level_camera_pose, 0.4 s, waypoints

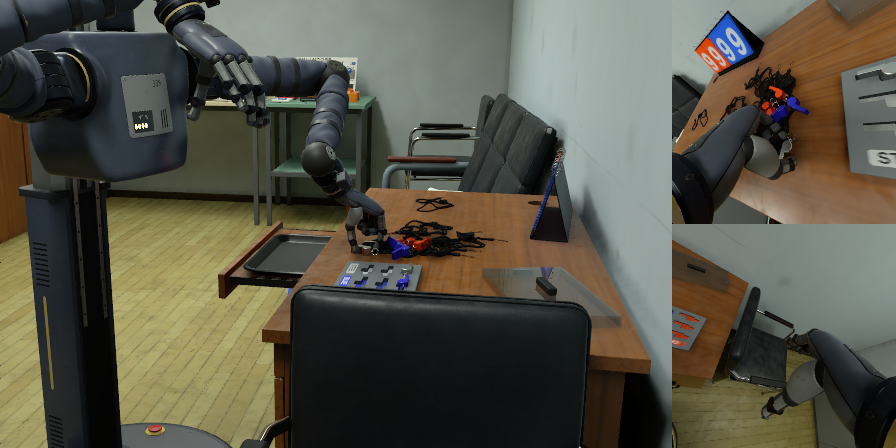R -155 117 1109, 0 100 0, 89 0 -46, 96, tips 15 -12 123, 21 106 124, 4 106 125, -13 107 122, -28 104 102. L 69 454 1622, 1 100 1, -94 1 -34, 18, tips 15 -24 125, 15 -70 125, 6 -44 74, -10 -40 66, -22 -39 60. Base. Camera 1234, 0 24 97, 100 -1 0
R461529527500600500589500454096t500500500i500500500m500500500r500500500l500500500 L517613655501600501406501466018t500500500i500500500m500500500r500500500l500500500 B500500500

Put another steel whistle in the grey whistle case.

L517614655501600501406501466010t500494500i500504500
